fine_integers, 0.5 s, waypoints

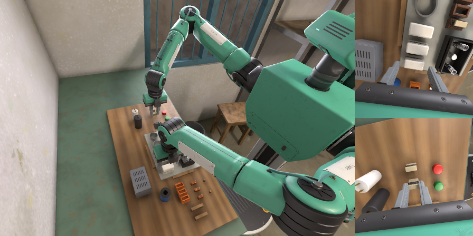R 453 -438 58, 0 0 -100, -99 14 0, 23. L 545 -134 80, 0 0 -100, -99 14 0, 64. Base. Camera 764 166 725, -43 -55 -71, -85 52 11
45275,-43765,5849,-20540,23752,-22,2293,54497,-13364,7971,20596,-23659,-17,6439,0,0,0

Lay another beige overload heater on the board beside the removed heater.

45253,-43697,4934,-20538,23820,-4,1694,54401,-13204,5654,20570,-23782,31,6439,51,-4,3
